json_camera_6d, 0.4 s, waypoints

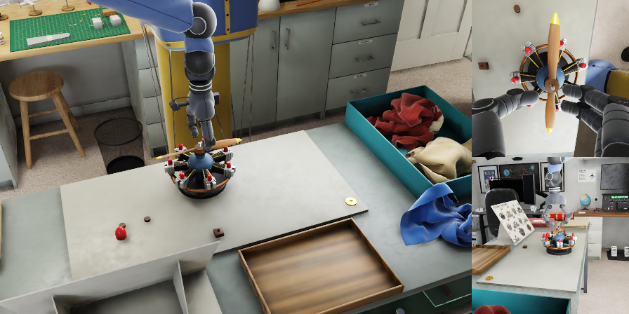R -94 -46 1422, -1 75 66, -32 -63 71, 37, tips 0 -30 158, 15 29 160, -15 29 160. Base. Camera 1014, -1 -78 -62
{"arm": {"position": [-0.094, -0.046, 1.422], "rotation": [-0.948, 0.202, -0.245, -0.317, -0.631, 0.708], "gripper": 0.037, "thumb": [0.000, -0.030, 0.158], "index": [0.015, 0.029, 0.160], "middle": [-0.015, 0.029, 0.160]}, "base": [0.000, 0.000, 0.000]}

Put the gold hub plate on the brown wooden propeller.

{"arm": {"position": [-0.001, -0.045, 1.395], "rotation": [-0.992, 0.087, -0.092, -0.126, -0.653, 0.746], "gripper": 0.043, "thumb": [0.000, -0.033, 0.158], "index": [0.015, 0.032, 0.160], "middle": [-0.015, 0.032, 0.160]}, "base": [0.000, 0.000, 0.000]}
